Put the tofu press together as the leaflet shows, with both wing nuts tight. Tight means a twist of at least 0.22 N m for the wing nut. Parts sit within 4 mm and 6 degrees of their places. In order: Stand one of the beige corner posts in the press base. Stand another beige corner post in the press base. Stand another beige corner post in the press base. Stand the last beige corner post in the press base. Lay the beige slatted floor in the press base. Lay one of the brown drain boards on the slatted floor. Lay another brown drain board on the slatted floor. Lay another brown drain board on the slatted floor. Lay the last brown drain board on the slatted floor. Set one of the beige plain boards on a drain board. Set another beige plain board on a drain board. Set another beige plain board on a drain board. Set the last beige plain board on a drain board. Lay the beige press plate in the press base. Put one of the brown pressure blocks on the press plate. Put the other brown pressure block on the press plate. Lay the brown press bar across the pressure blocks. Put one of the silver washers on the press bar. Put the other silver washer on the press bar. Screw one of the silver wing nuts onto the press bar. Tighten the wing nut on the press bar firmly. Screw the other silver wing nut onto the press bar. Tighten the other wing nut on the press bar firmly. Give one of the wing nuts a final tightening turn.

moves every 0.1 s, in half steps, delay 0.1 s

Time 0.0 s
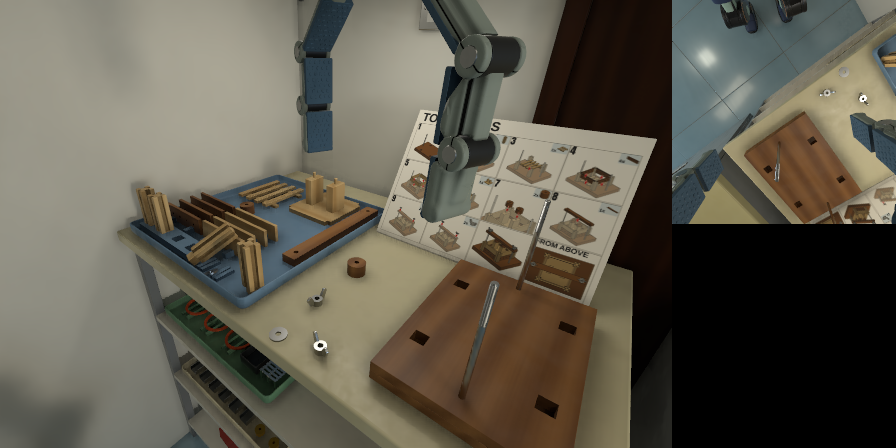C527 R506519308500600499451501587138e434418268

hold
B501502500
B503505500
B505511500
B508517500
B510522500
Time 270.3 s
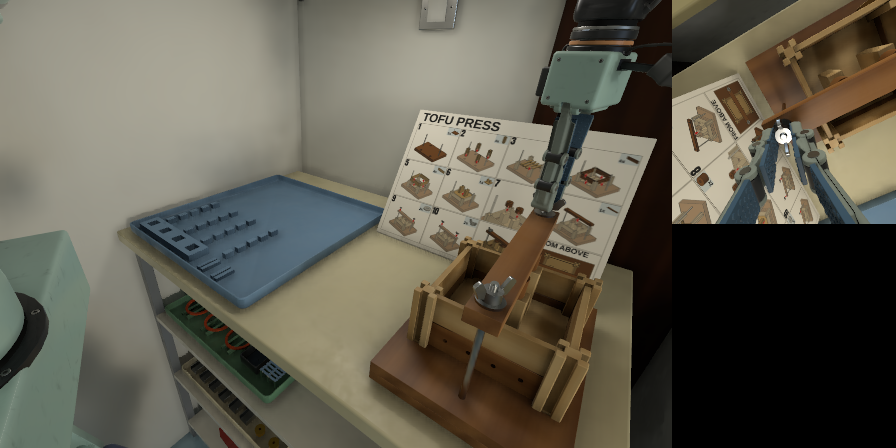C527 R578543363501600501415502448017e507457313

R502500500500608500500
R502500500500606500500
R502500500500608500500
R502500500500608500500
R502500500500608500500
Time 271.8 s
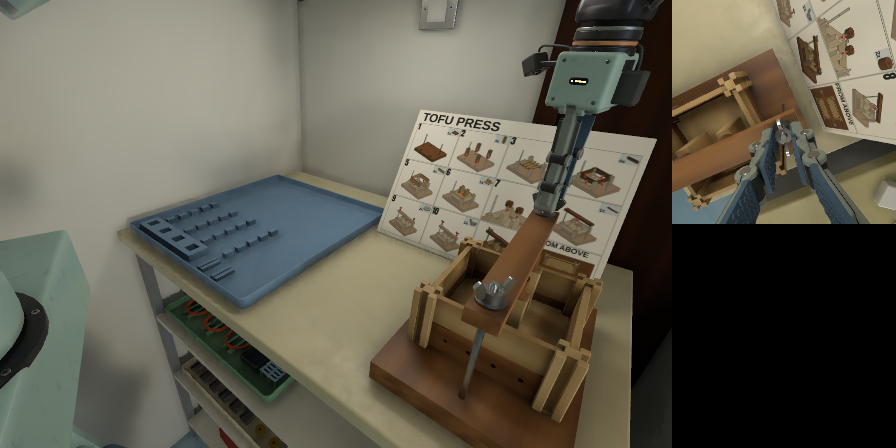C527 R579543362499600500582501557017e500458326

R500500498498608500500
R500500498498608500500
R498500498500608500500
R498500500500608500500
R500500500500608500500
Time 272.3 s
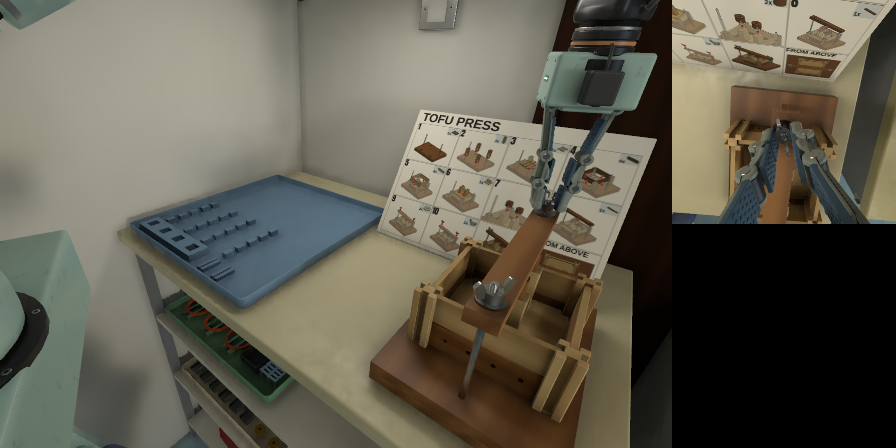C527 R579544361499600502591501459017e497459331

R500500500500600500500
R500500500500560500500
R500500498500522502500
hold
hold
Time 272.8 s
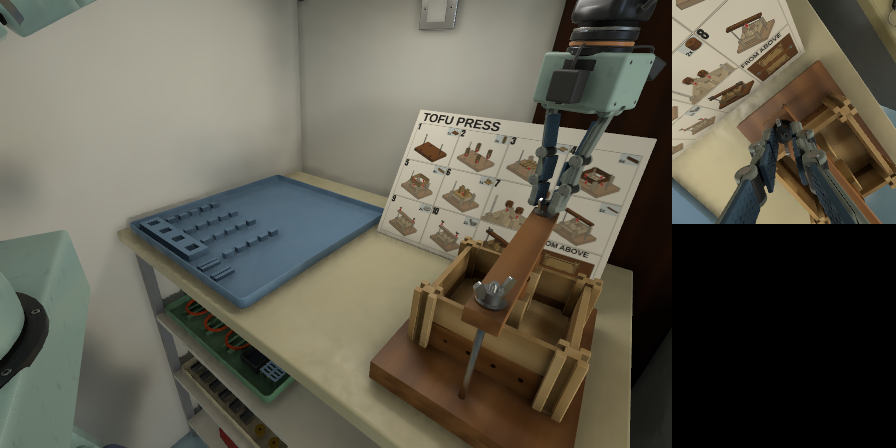C527 R578544361500600502544502410017e496460334

R500500498500500500534
hold
hold
R500500502
hold
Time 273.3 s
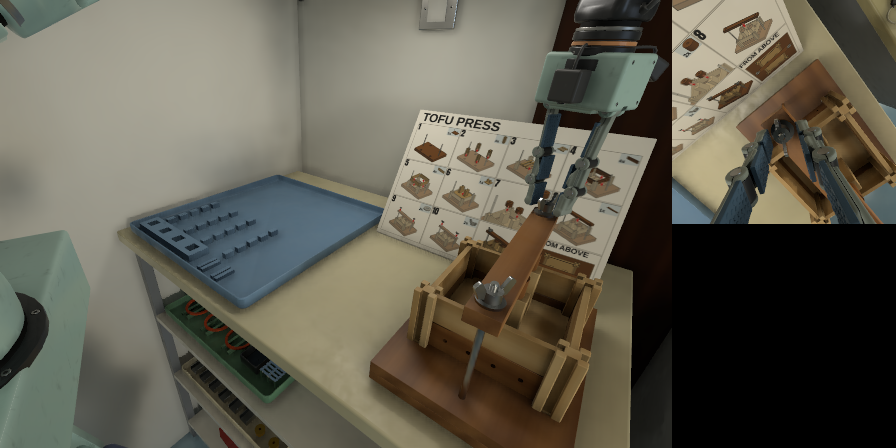C527 R578544361500600502544502410038e496460334

hold
R500500500500492500500
R500500500500452500500
R500500500500412498500
R502498500500396498500
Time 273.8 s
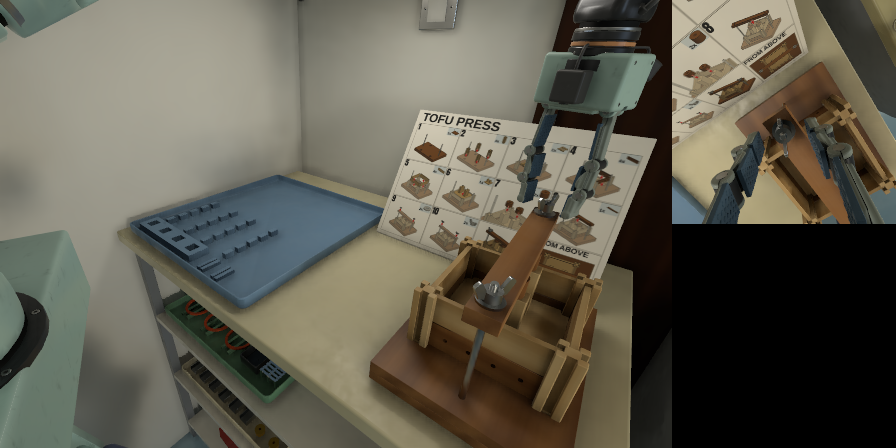C527 R578544361499600502558502418051e496460333

R500498500500392500500
R500500500500390500500
R500500500500392500500
R500500500500392500500
R500500500500390500500
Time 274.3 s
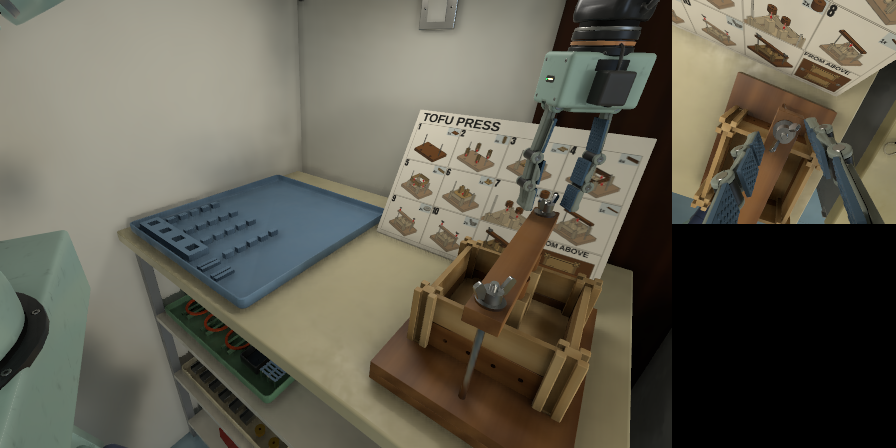C527 R579543361499600501600501507051e498458329

R500500500500392500500
R500500502500390500500
R500500500500392500500
R500500500500392500500
R500498500500390500500
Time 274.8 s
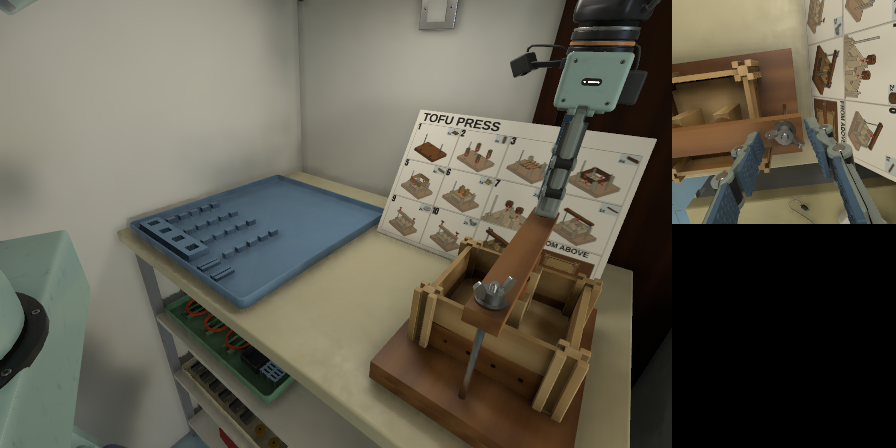C527 R579543362499600499544501590051e501457324

R502498500500390500500
R500500500500392500500
R500500498500392500500
R500500500500392500500
R500500500500392500500
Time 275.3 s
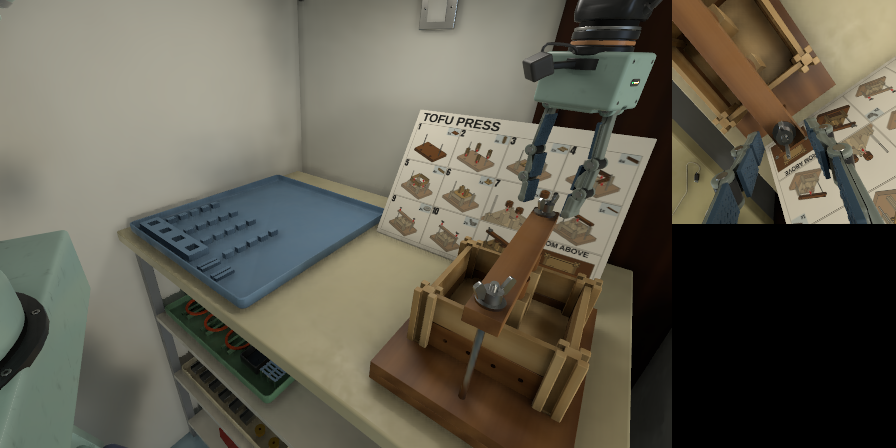C527 R579543362500600499444501583051e503456319

R500500500500392500500
R500500502500390500500
R500500500500390500500
R500500500500392500500
R500500500500390500500
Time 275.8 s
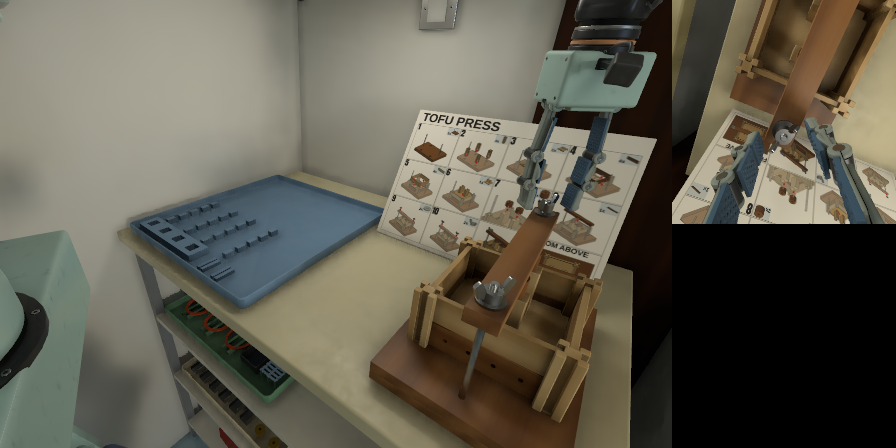C527 R578543362501600500400501493051e506457315

R500502500500390500500
R500502500500392500500
R500500500500392500500
R500498502500392500500
R500500500500392500476
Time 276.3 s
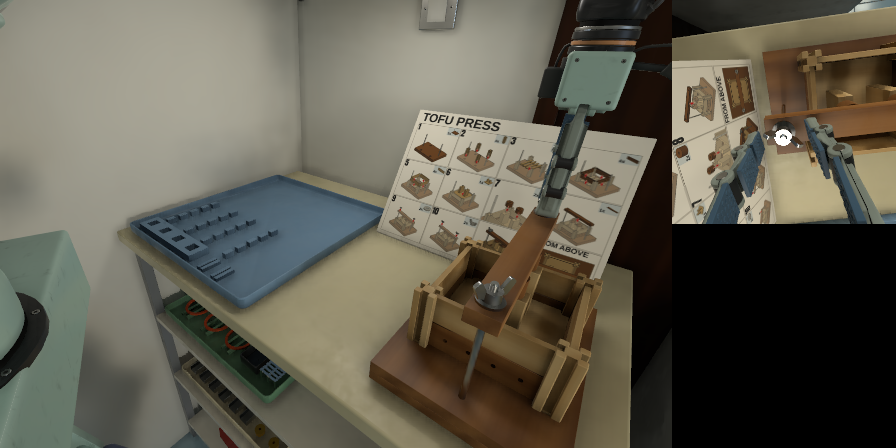C527 R578543362501600501457501410051e509458310

R500500500500390500500
R500500498500398500500
R500500500502438500500
hold
R500500500500498500500
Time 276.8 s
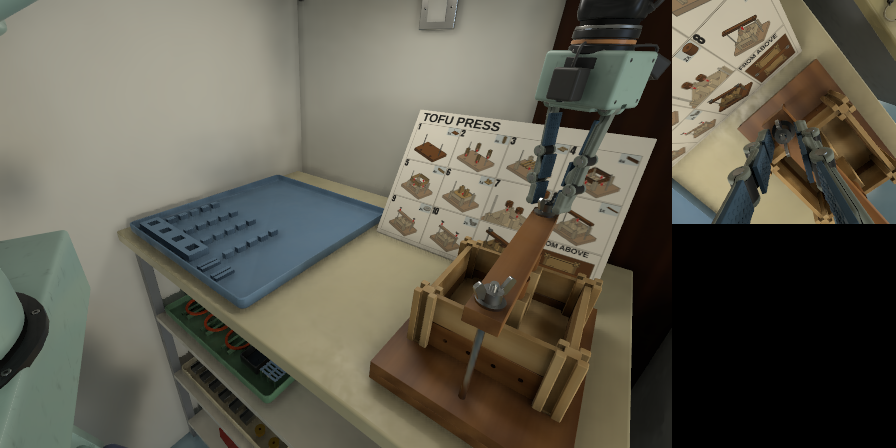C527 R578543361500600502543501410027e511460307

R500500500500500500483
hold
hold
hold
hold
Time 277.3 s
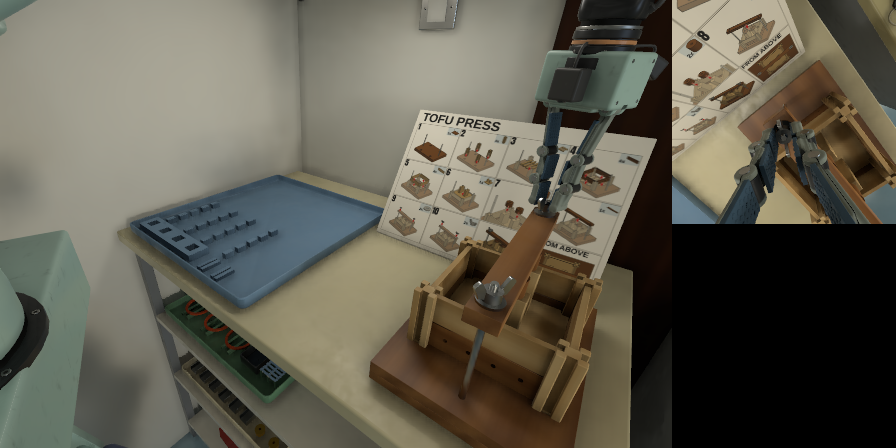C527 R578543361500600502544502410018e511460306

hold
R502500500498508500500
R500500500498546500500
R500500500500588500500
R500500500500606500500
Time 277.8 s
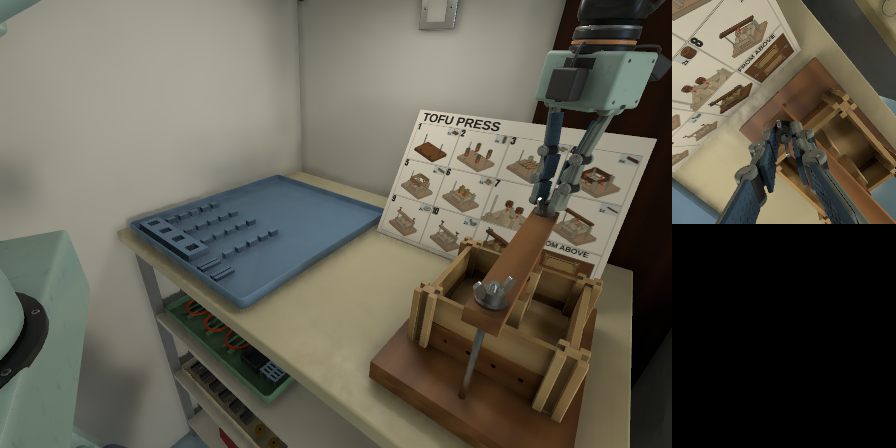C527 R578543362500600502530502405017e511460307

R500500500500610500500
R500500500500610500500
R502500500500608500500
R502498500498608500500
R500498500500610502500
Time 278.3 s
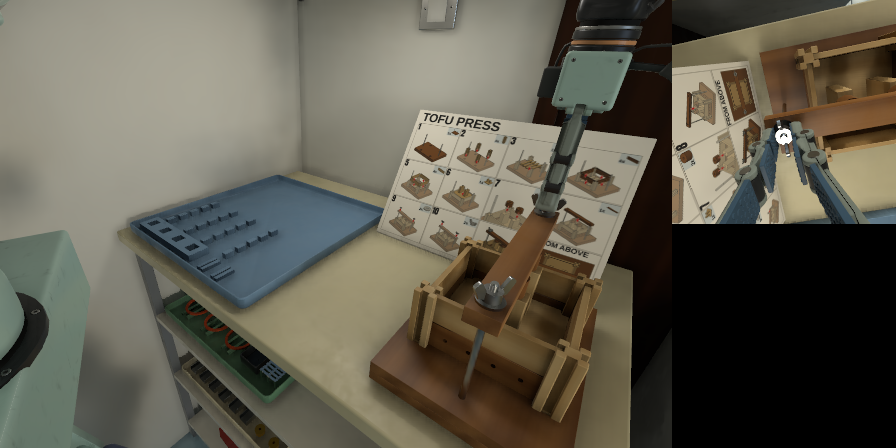C527 R578543362501600501434502425017e508458311

R500498500500612500500
R500498498500610500500
R500498498500608500500
R500498500500610502500
R500498500500608502500
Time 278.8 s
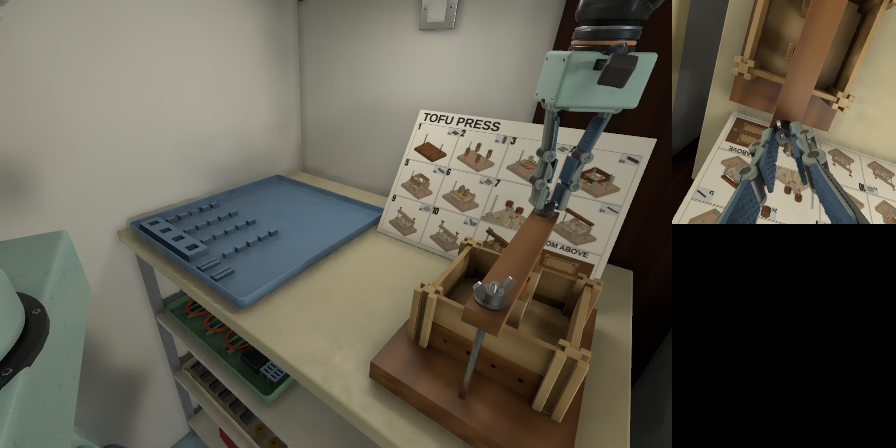C527 R578543363501600500402501521017e505456316

R500500500498608500500
R500500500498610500500
R500500500500610500500
R500500500500608500500
R500500498500610500500
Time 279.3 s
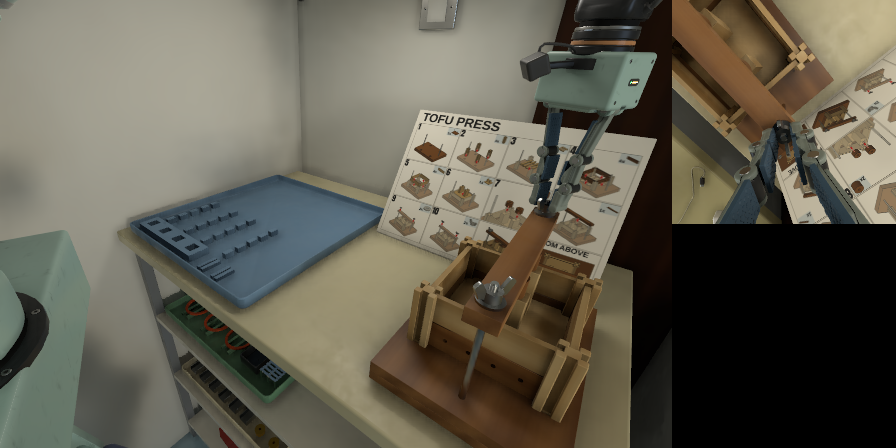C527 R579543363500600499468501595017e503456321

R500500498500608500500
R500500500500610500500
R500500498500610500500
R500500498500610500500
R500500498500610500500
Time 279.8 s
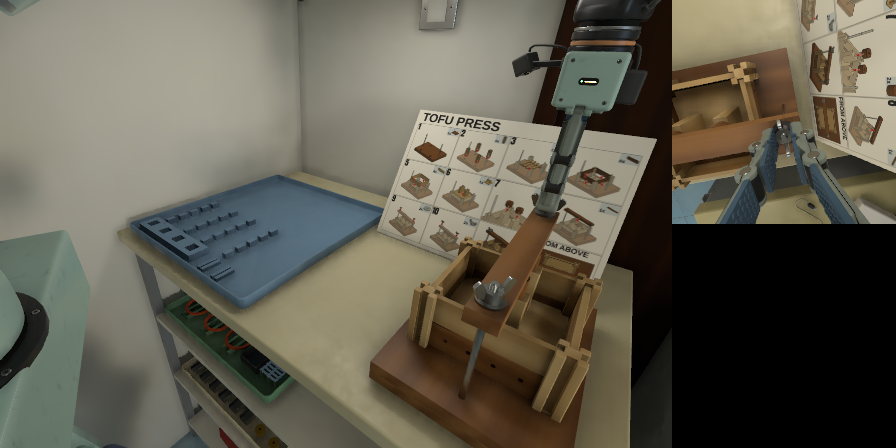C527 R579543362499600500567501575017e500457325

R500500498500608500500
R500500498500608500500
R500500498500608500500
R500500500500610502500
R500500500500610502500
